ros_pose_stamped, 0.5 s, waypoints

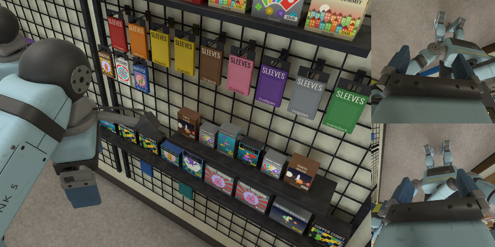R 431 17 1632, 0 0 -100, 0 -100 0, 94. L 259 349 1563, 2 -2 -100, 5 -100 2, 94. Camera 522 -309 1990, 14 74 -65, 98 -18 0
right_pose: {position: {x: 0.4315, y: 0.0166, z: 1.6324}, orientation: {x: -1.000, y: 0.000, z: 0.000, w: 0.001}}
right_gripper: {position: 0.0940}
left_pose: {position: {x: 0.2592, y: 0.3488, z: 1.5631}, orientation: {x: 1.000, y: 0.025, z: 0.011, w: 0.012}}
left_gripper: {position: 0.0940}

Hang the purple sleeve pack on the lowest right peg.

right_pose: {position: {x: 0.4317, y: 0.0180, z: 1.6322}, orientation: {x: -1.000, y: 0.000, z: 0.000, w: 0.001}}
left_pose: {position: {x: 0.2900, y: 0.3729, z: 1.5338}, orientation: {x: 0.918, y: 0.303, z: 0.102, w: 0.233}}
